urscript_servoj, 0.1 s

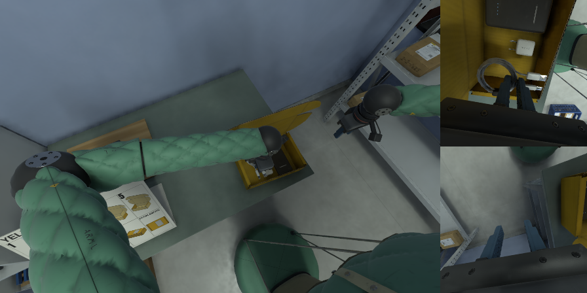R joints 3 70 -37 134 -128 81 -119, 432 -372 951, 0 0 -100, 13 99 0, 40. L joints 71 25 -113 118 58 -73 0, 489 -30 910, 0 0 -100, -98 20 0, 13. Torso joints 914. Base. Camera 323 188 1655, 36 -15 -92, -46 -89 -3
servoj([0.0445, 1.2303, -0.6453, 2.3302, -2.2426, 1.4128, -2.0738]) # right
rq_move(163) # right
servoj([1.2427, 0.4394, -1.9689, 2.0657, 1.0194, -1.2698, 0.0011]) # left
rq_move(226) # left
set_torso([0.914])
set_base([0.000, 0.000, 0.0000])

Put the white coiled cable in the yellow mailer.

servoj([0.0448, 1.2294, -0.6458, 2.3307, -2.2431, 1.4136, -2.0735]) # right
servoj([1.2300, 0.4243, -1.9687, 2.0396, 1.0126, -1.2622, -0.0041]) # left
rq_move(239) # left
